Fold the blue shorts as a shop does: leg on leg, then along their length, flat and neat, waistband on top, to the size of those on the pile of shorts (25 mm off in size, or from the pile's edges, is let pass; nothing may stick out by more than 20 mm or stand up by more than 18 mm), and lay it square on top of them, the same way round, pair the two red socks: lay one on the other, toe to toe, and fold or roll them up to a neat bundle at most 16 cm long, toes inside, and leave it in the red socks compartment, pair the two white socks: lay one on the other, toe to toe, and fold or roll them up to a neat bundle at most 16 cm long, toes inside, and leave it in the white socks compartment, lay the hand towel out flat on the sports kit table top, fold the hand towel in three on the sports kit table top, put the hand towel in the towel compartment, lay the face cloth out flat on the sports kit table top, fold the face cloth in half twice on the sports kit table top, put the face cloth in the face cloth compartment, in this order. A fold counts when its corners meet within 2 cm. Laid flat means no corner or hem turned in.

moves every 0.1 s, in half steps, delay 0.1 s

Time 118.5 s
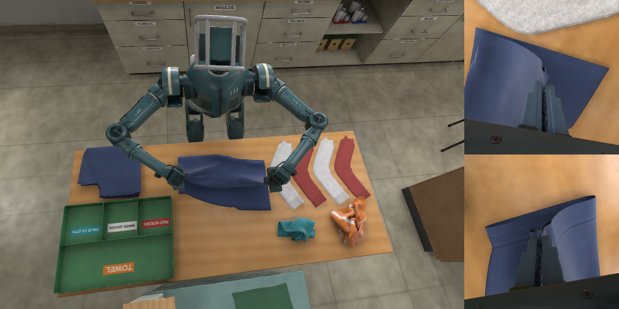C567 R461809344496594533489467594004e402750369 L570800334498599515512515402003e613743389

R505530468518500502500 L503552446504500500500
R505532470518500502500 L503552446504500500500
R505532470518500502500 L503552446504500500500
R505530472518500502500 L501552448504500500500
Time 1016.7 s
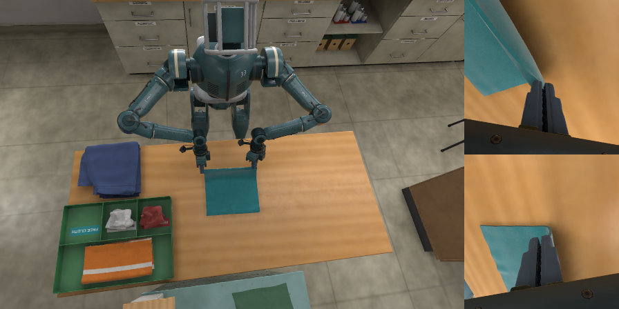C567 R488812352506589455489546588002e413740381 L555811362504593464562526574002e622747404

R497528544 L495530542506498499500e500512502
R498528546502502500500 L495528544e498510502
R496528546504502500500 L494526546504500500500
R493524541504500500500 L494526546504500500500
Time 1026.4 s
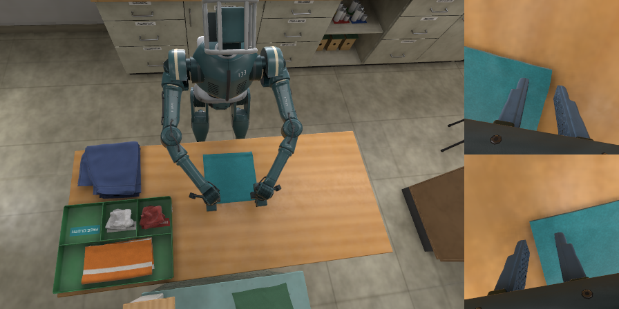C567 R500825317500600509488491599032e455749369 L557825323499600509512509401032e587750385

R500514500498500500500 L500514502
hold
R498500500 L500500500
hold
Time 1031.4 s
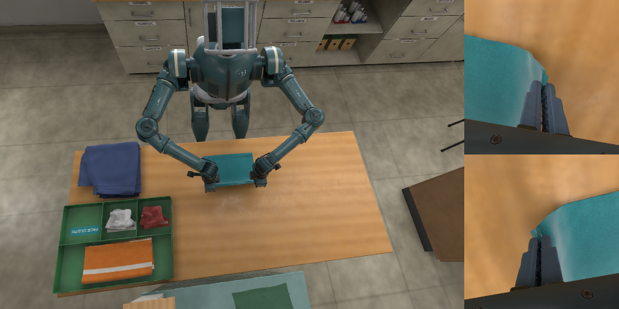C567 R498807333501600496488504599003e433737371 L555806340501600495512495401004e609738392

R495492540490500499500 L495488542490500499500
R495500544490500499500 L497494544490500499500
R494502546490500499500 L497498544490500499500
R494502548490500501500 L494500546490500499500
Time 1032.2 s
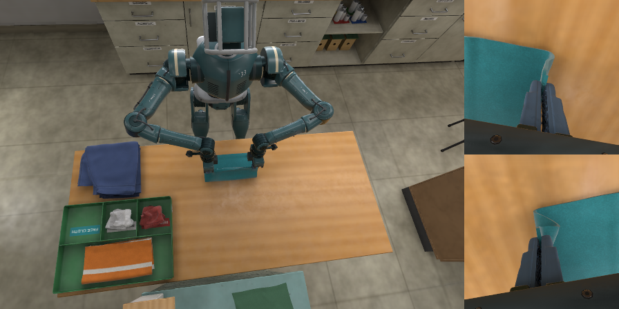C567 R496805352502598481488520597003e422734375 L552804359502598480512480403004e619735399

R495522544490500499500 L495518542488500497500e505502505
R493526541490500499500 L493522537490500499500
R493528537490500499500 L494526535490500499500
R496530536490500499500 L496530534490500499500
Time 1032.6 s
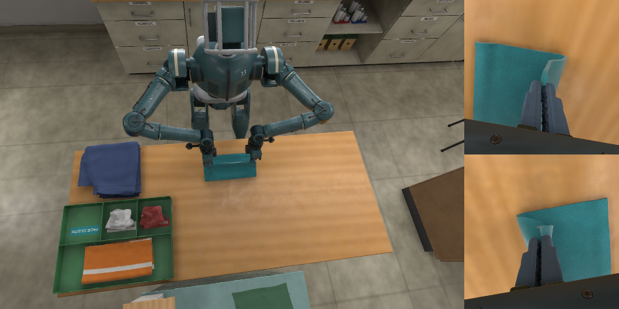C567 R495810361503596473488527596003e420736376 L551808368503596473512472405004e620737401

R498532536490500499500 L498532530490500499500
R498532532492500499500 L501536524492500499500
R495528524492500501500 L500532520492500499500
R496524516 L498528516494500499500
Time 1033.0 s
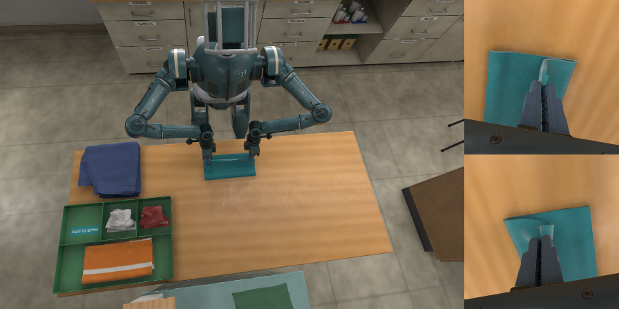C567 R494816368504594467489533594003e420741376 L551815374504594466511466407004e621742401

R497520512496500500500 L498520514494500499500
L501510508
hold
R500500500
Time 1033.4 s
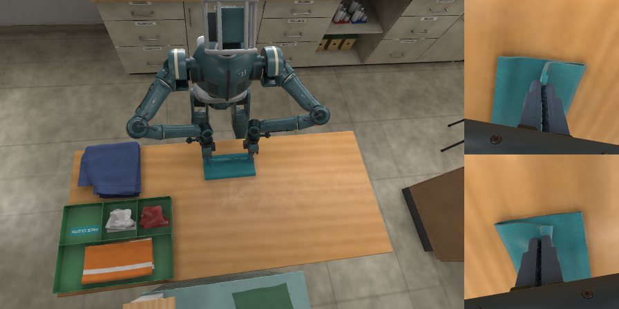C567 R494819370504594465489535593003e421744377 L551819377504593464511463408004e620746402

hold
L500502500
R498504502498500500500 L500504500498500498500
R498510504496500500500 L500510504
R497516508494500499500 L497514506496500498500
R499518510492500499500 L497518506494500497500
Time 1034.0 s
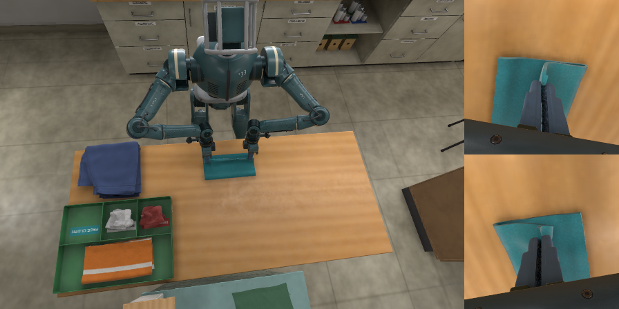C567 R493820371504593464489536592003e421745377 L550820377505593463511463408004e620746401

R501520510 L499520506494500499500
R501520508496500500500 L502520504496500500500
R502516504496500500500 L502518502496500500500
R500512502496500500500 L500512500
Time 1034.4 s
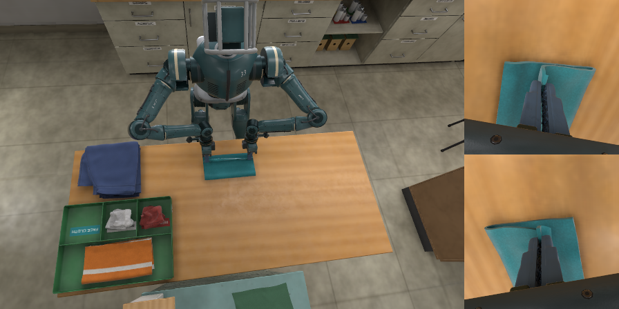C567 R493825373505592460489540591003e422749377 L550824378506592460511460409004e619750401

hold
R500502500 L500502500
hold
hold
R500500500500500500540 L500500500500500500540
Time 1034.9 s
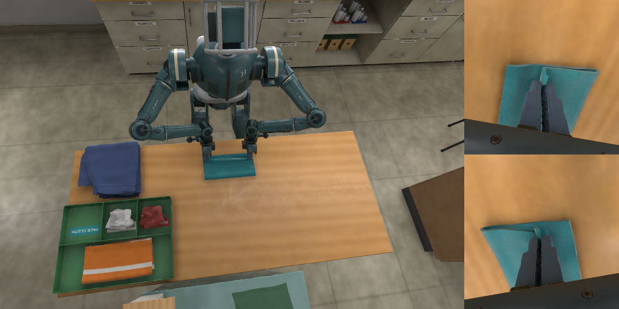C567 R493826373505591459489541590003e422750377 L550825378506591459511459410004e618751401

R500500500500500500540
R500498502500500500539 L500498500
R500496502 L500498502
R502494502 L498498504
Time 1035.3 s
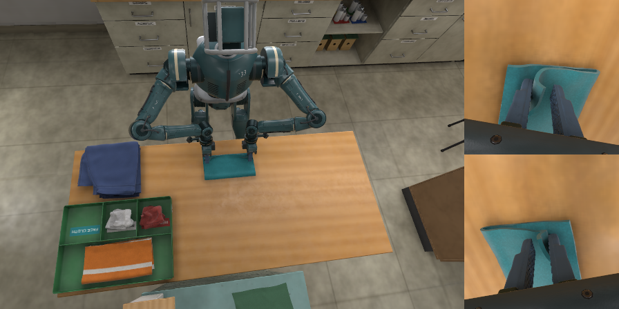C567 R493826373505591459489541590023e422750377 L550825378506591459511459410028e618751401

R502496502 L500498504
R502498504 L500498504
R500498504
hold
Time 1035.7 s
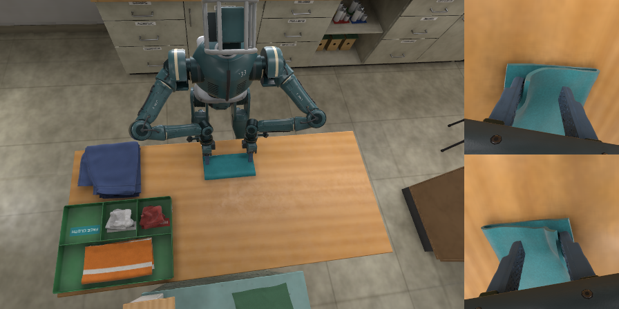C567 R494825374505591459489541590044e422750377 L550825379506591459511459410044e618751401

hold
hold
R500500504504498500500 L497500508502500500500e498494496
R497500512510498501500 L496500516506500501500
R496498520512500501500e496488498 L495498524512500501500
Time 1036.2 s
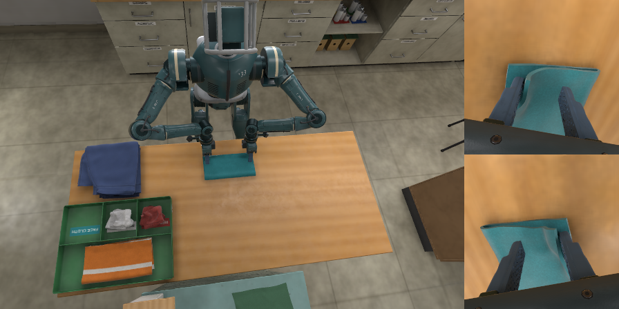C567 R494825374505591460489540591044e422750377 L550825380506591460511459409044e618750401

R495498524514500500500 L495496528516500504500
R497496524516500502500 L497494528516500504500
R497492522518500502500 L497492522516500502500
R501482512520500502500 L497482512518500502500
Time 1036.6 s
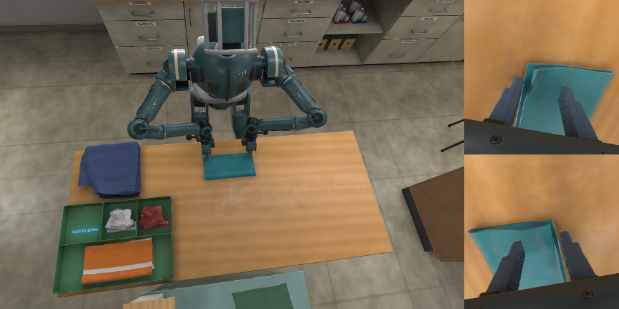C567 R493824379504595469488531594044e421748377 L549824385504595469511468406044e619749401

R500474502518500502500 L498472504518500502500
R500470496516500502500 L502468498518500502500
R500468496516500502500 L502470496516500502500
R499468492516500502500 L503470492514500502500
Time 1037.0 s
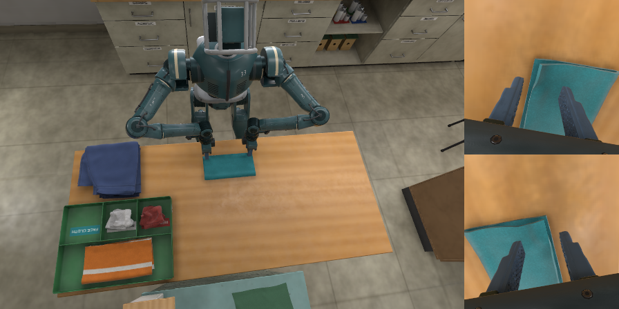C567 R493820380503598482488518598044e420743377 L549819386502598481512481403044e620745401

R497472490514500502500 L503472492514500502500
R499478490510500501500 L501478492510500501500
R501482492506500501500 L501484492508500501500
hold
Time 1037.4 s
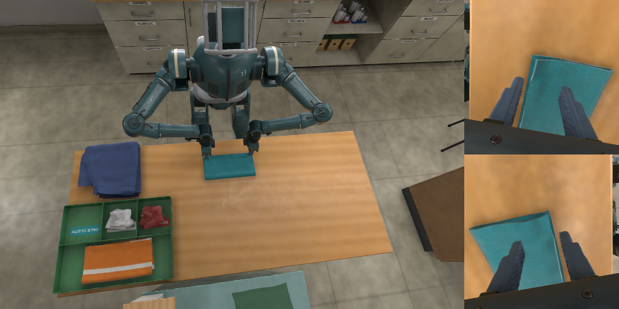C567 R492814378502600491488509599044e418739377 L549814385501599490512490401044e621741402

hold
hold
L500500500
R502500498502498500492 L502498500
R510496497502492500500 L512492501
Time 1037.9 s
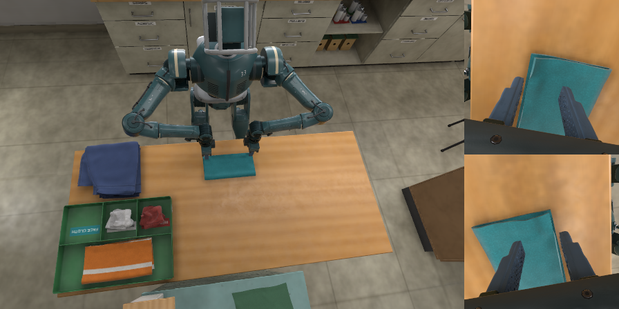C567 R492813378502600493488507599044e418738377 L549812384501600492512492401044e621740402

R523490497502486502500 L526486503
R535486496502478502500 L541482507e532476532
R543484495502472502500 L551478508e539476543
R545486495502468500500 L553476511
